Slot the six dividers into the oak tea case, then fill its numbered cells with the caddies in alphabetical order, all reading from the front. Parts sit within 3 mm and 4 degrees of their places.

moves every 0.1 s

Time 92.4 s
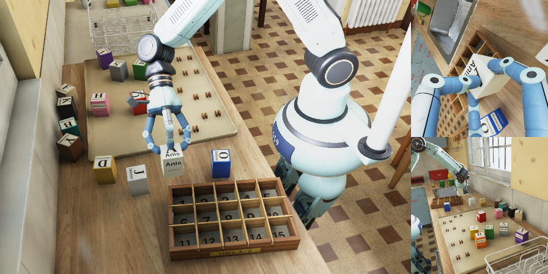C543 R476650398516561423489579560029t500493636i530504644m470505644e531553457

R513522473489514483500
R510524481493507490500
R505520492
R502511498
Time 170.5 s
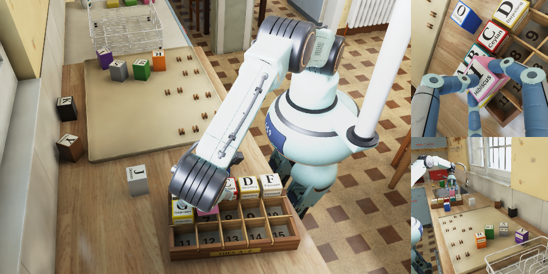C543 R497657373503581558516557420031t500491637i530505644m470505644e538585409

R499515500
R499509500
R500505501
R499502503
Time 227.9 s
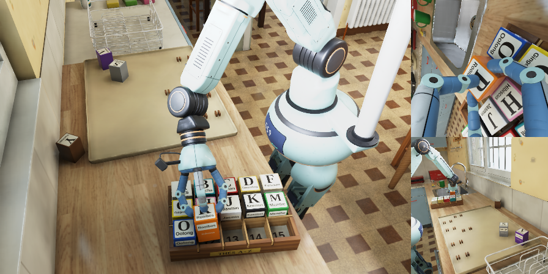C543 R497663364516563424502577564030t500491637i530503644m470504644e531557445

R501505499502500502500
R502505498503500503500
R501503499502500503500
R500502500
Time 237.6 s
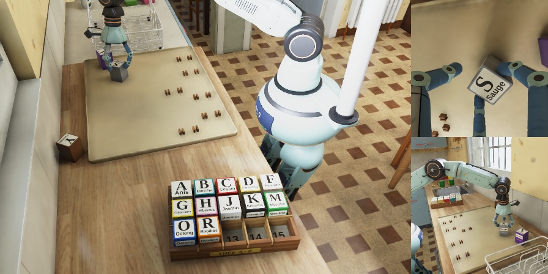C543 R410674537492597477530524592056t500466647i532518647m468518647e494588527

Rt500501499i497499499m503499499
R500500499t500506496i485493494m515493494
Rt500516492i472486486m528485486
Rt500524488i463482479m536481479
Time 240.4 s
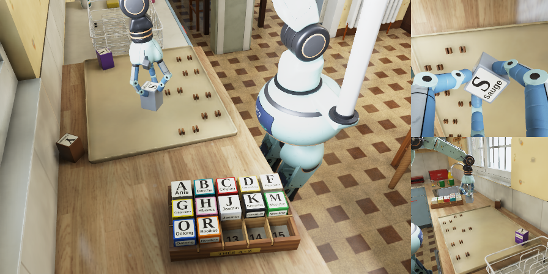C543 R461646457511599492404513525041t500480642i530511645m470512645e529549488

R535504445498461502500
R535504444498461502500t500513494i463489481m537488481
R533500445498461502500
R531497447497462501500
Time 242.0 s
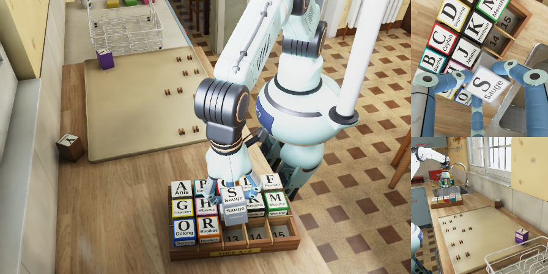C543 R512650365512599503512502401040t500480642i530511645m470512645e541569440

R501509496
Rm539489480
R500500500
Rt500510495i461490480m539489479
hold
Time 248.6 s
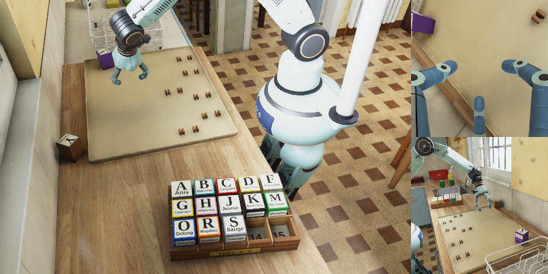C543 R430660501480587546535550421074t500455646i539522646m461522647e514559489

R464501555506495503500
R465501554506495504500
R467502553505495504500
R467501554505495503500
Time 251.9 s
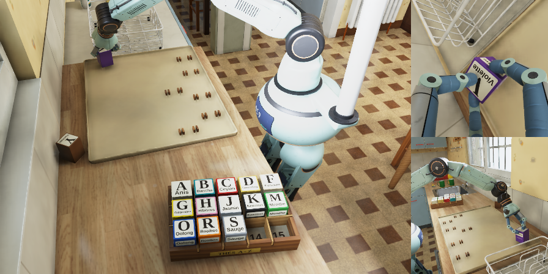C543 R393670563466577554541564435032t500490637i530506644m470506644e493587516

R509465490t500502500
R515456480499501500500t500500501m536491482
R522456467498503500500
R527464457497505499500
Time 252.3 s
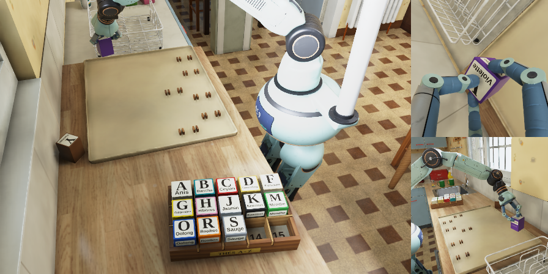C543 R399653555466577554539564434031t500491637i530505644m470505644e500573511

R531474451495508499500m537493482
R535481448493511498500i464493482
R537488448491514497500
R538492449490517497500
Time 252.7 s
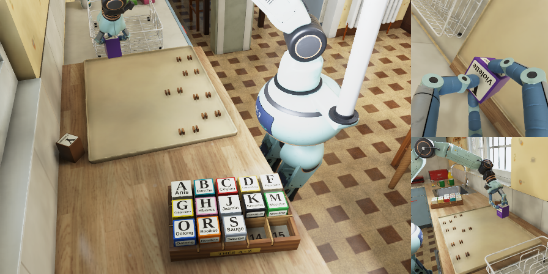C543 R414645534475582551530557423031t500491637i530505644m470505644e510561502

R537496449490519497500
R535498448491519497500
R536500445491519496500
R538501444492520495500
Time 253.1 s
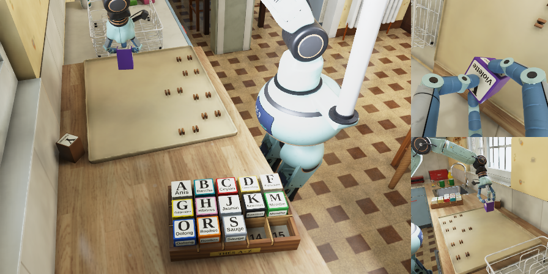C543 R428644514489588545511546412031t500491637i530505644m470505644e516557494

R539501445493520495500m537494481
R539500446494520495500
R536500447495520495500i463494481
R534501447496520494500
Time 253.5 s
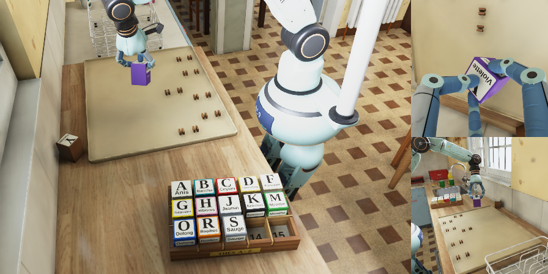C543 R445644490506592538487538408031t500491637i530505644m470505644e520555487

R533501447496520494500m538494481
R535500445497520494500
R537500444498520493500
R537501442499520493500
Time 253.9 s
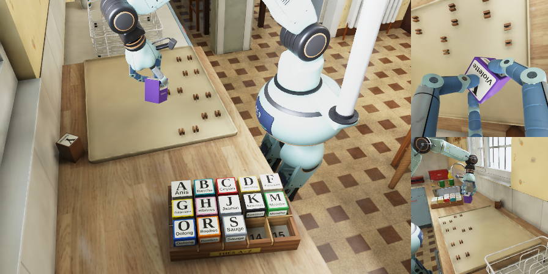C543 R462644464525593529462537415031t500491637i530505644m470505644e521556480

R535502443500520492500i463495481m538495481
R533502445500519492500t500499500
R533501446501519492500
R535500447502519491500t500499501i462495481
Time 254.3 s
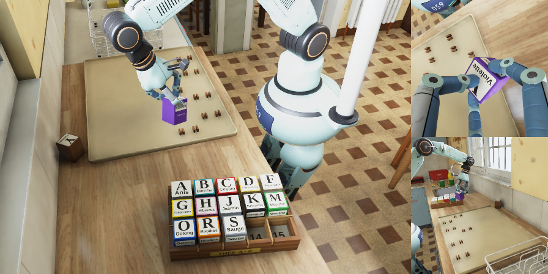C543 R477644440541589521444543429031t500491637i530505644m470505644e521560471

R536501447503519491500
R535501446503518491500
R534502443504518490500
R533502442505518490500
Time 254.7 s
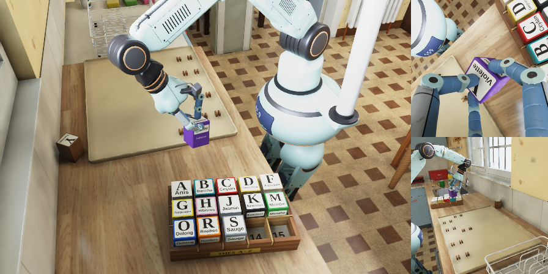C543 R491644420554583514434552446031t500490638i530505644m470505644e521565461

R532501444505517490500m539495481
R533500445506517489500
R533501444506516489500
R534502443506514490500
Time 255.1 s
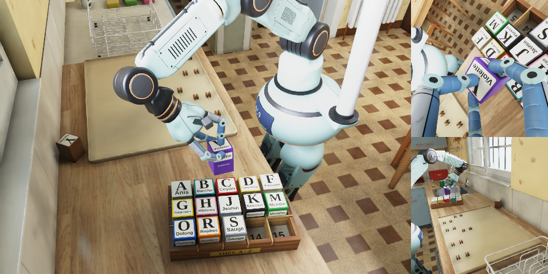C543 R507644393570572505433568470031t500490638i530505644m470505644e521575450

R534504444505512492500
R534506448504509493500
R532513455503506495500
R527521462m539495480
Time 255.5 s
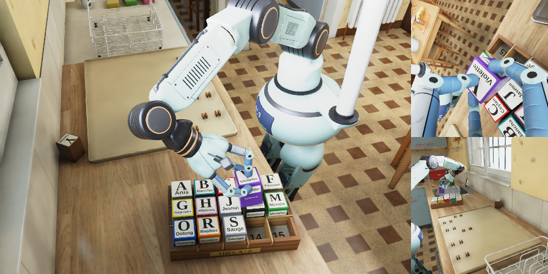C543 R521646371576565501436575484031t500490638i530505644m470505644e524586438

R517523476500502499500
R508520488
R502511496
hold
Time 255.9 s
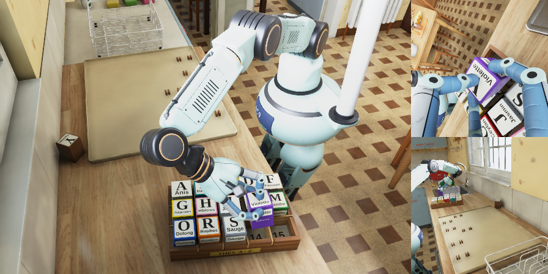C543 R526654364577564500437576485031t500490638i530505644m470505644e525592434

R500501500
hold
R500502500
R501509498500501501500
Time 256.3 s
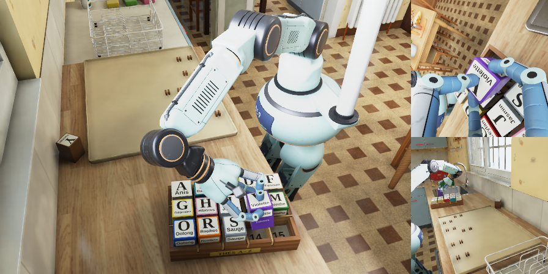C543 R526655364577564499436576485031t500490638i530505644m470505644e525592434

R502516497500501502500m540495480
R502517498
R501514499t500499500i461495481
R500509500
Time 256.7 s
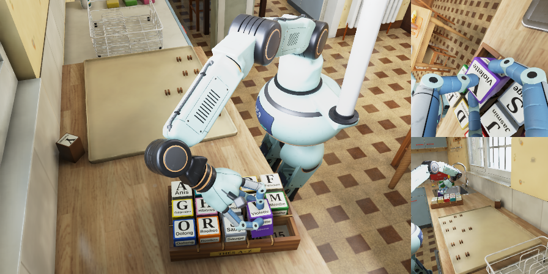C543 R527661363576565499435575486031t500490638i530505644m470505644e525594433

R499505500t500503498i465492482m535492482
R497502501i465492483
R495501503
R496501502t500502499
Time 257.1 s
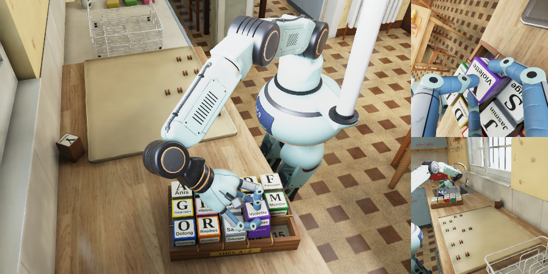C543 R525663364576565499435575485031t500491637i530504644m470505644e525595433

R499502500
R502504499502500502500
R503506498503500504500
Ri465493482
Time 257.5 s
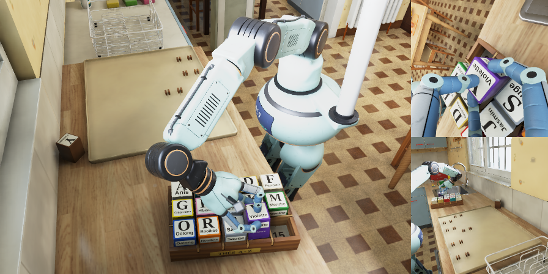C543 R526665363574568500433573487031t500491637i530504644m470505644e525595432

hold
Rt500501500m536493483
hold
hold
R503504498504500502500i464493482
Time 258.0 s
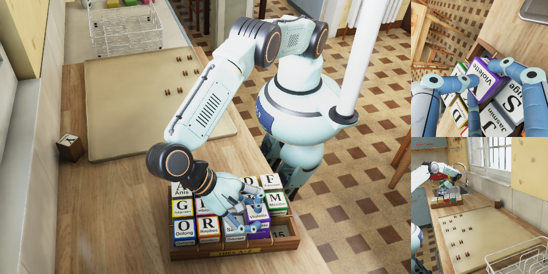C543 R526665363573568501433573487031t500491637i530504644m470505644e525595432

R505507497506500504500t500501499
R505508496505500505500
R503507497504500504500
R501505498i464494482
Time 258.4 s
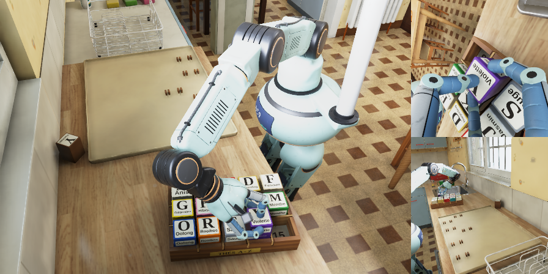C543 R527668362569572506428569493031t500491637i530504644m470504644e528598429

R500503499501500501500t500501500
Rm536494482
R500500500
hold
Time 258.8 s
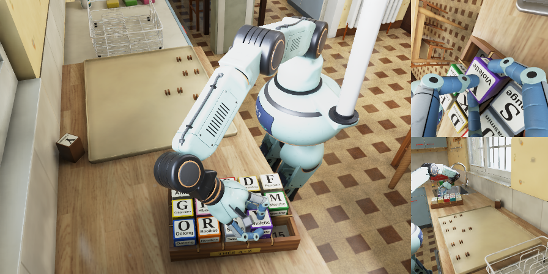C543 R527669362568573507428569494031t500491637i530504644m470505644e528599429

hold
R504498501i482494493m518494493
R508496502t500500499i499500500m501500500
R508493501t500498500i502501500m498501500
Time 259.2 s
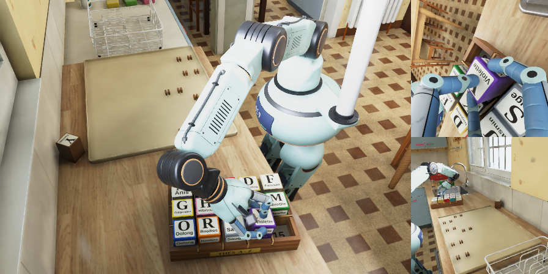C543 R529668362569573507428569494033t500491637i531504644m468504644e529596429

R506493500t500496500i503503500m497503500
R504493500t500483505i507508501m493508501
R501493501t500477508i508514502m492513502
R495490504t500478507i502512502m498511502
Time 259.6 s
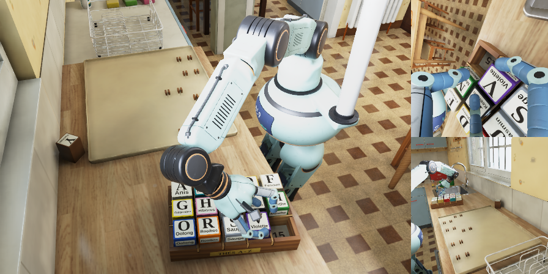C543 R531665362568573507428569494058t500472643i538515646m462514646e530594430

R487489508500501500500t500485504m501508501
R471492515500505500500t500492502i498503500m503504500
R456497522500509499500t500492501i502504500m498504500
R448499528500517498500t500494501
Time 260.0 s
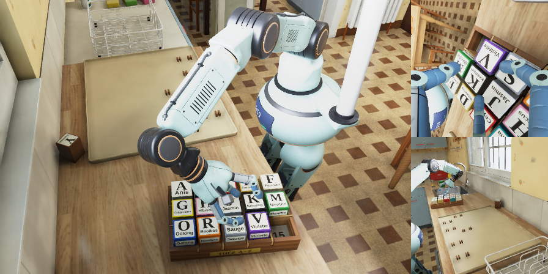C543 R516662370569572499428569501069t500459646i537521646m463521646e524591435

R446500531500524498500
R446500532499528498500t500498500
R445500533499529498500
R445500532500529499500t500499500
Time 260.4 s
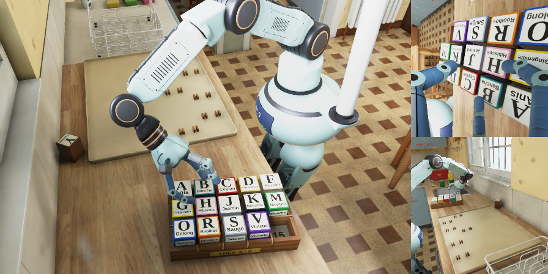C543 R496662381567570474435572526073t500456646i539522646m461522646e513583450

R444501531500529499500
R444500531499530499500
R444498531498529499500
R443498531498529499500
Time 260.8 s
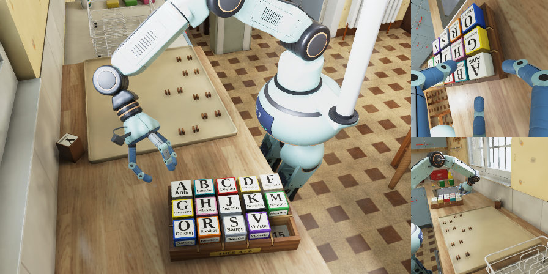C543 R468662396548567443457574551074t500455647i539522646m461522646e506579465

R443499531499529499500
R445501531499529499500
R446502531498529500500
R446501533498530500500
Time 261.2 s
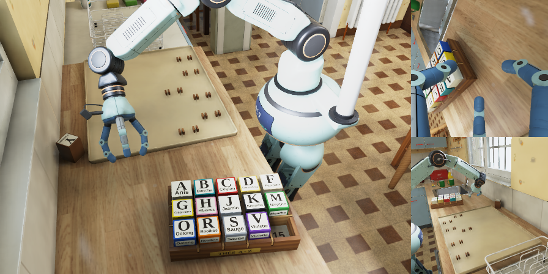C543 R443662409520565427483576563074t500455647i539522646m461522646e502578477

R446500533498529500500
R445500531498529501500
R445501528498529501500
R445500529499528501500
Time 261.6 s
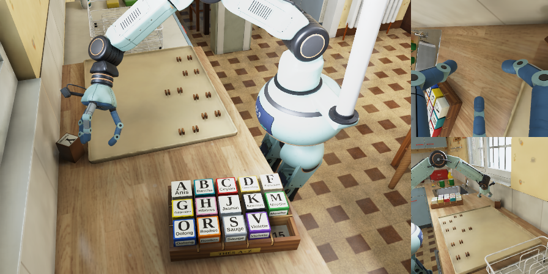C543 R418662422488563423511578562074t500455647i539522646m461522646e499578486

R447501529499524501500
R450504528499517501500
R455509525499510501500
R469512516500505501500
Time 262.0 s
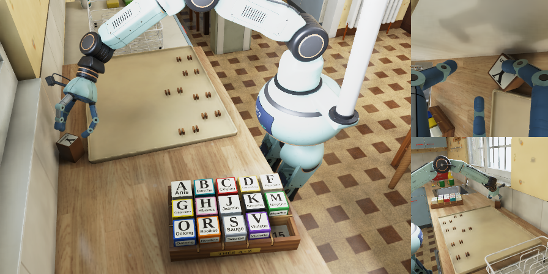C543 R397664434471562427524579557074t500455647i539522646m461522646e494585491

R485511508
R495507502
hold
hold
hold
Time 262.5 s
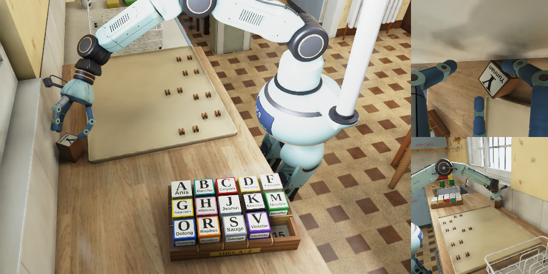C543 R395667435470562427524579557074t500455647i539522646m461522646e491590491

R501508499
R501515499t500504500i497498500m504499500
R500516500t500508499i490495499m510495499
R500511500t500503500i497499500m503499500
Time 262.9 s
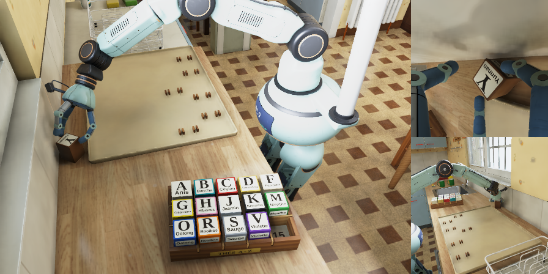C543 R395671435470562427524579557067t500459646i536520646m464521646e490592491

R500505500t500510498i488493497m512493497
Rt500498501i503501501m498501501
Ri503502501m497502501
R500500500t500495501i504504501m496504501
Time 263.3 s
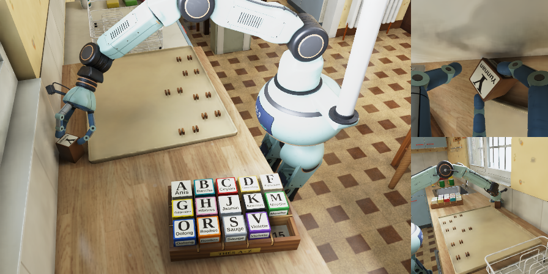C543 R395673435470562427524579557060t500462646i533518646m467518646e490593491

Rt500507500i495498501m505498501
Rt500513500i490494500m510494500
R501500501t500513500i490494500m510494500
R501500503t500502499i496498498m504498498
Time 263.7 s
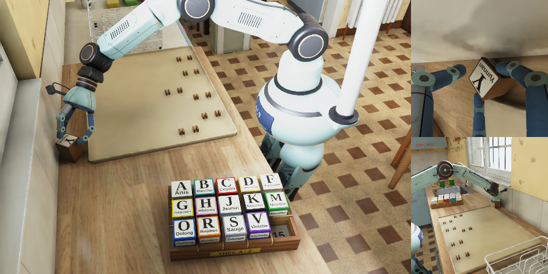C543 R395673435470562427524579557051t500471647i532517648m469517648e490593491

R501499504t500507496i484493494m516492494
R502499504t500516492i471485486m529485486
R502498504t500524488i463481479m537481479
R501490502t500517491
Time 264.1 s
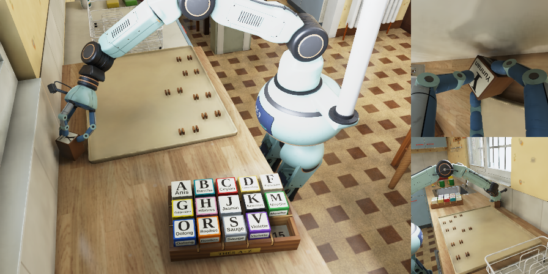C543 R396673437470562427524579557038t500483641i531510645m470509645e490592492

R503478499t500507496
R513463494500499500500t500500501i464492482m536493482
R525453488500498500500t500499501
R538455482500494500500i464493482
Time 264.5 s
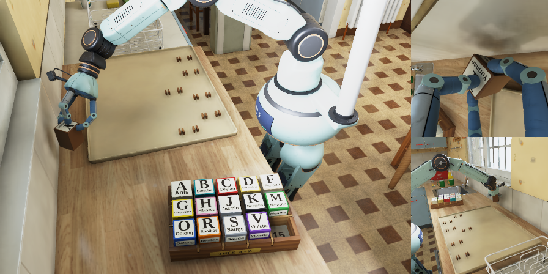C543 R401658435471562427523579557030t500492636i530504644m470504644e497580491

R548465477500488501500
R554474474499480501500t500501500
R556481472499474501500
R555489470499471501500
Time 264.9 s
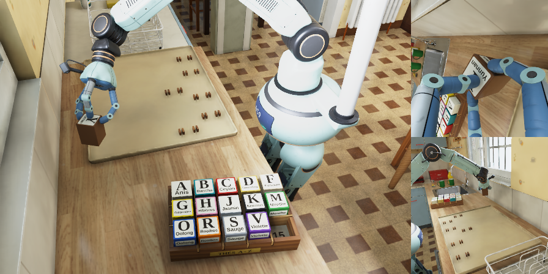C543 R424646424489561421506580560030t500492636i530504644m470504644e506567489

R555495470499470501500
R557498469498469501500
R560499469498468501500
R559499470498469500500
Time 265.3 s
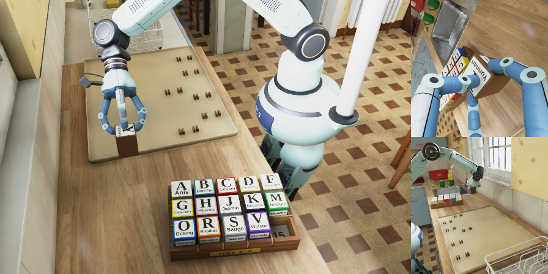C543 R446644412518559422481580556030t500492636i530504644m470504644e509566482

R557499470498470500500
R557500468498470500500
R559501467498469500500
R560501466498469500500
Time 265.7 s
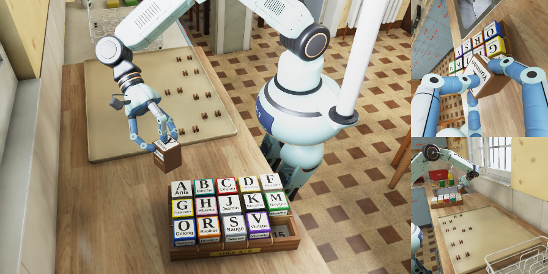C543 R472644400550558436458581541030t500492636i530504644m470504644e511568472

R559500466498470499500i464494483
R559500465497470499500
R560501464497470499500
R559501463498471499500
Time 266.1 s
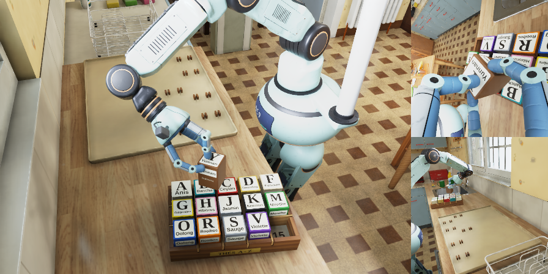C543 R501644384575556466444582513030t500492636i530504644m470504644e516574456

R559501463498472498500
R559502464498474498500
R558503467498478499500
R551510473499486499500
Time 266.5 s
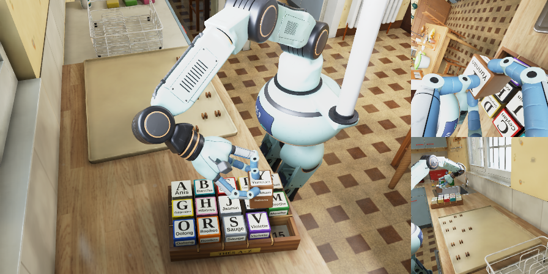C543 R527645369584555496445583489030t500492636i530504644m470504644e524585439

R541518480500493499500
R525522489500497499500
R511520496
R502512500
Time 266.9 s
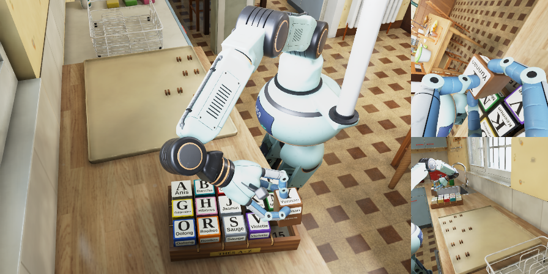C543 R539653364584554502447583485030t500492636i530504644m470504644e529589432

Ri463495482
hold
hold
R499510501499500499500
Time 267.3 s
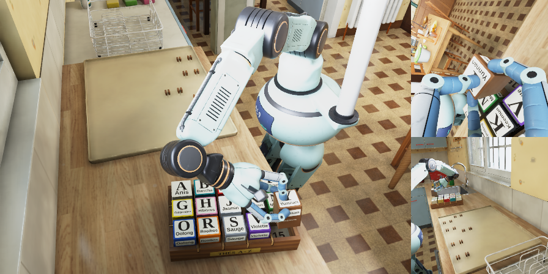C543 R539654364584554501447583485030t500492636i530504644m470503644e529590432

R497520503499499498500m536494483
R497521503499499498500
R499515501
R499509501
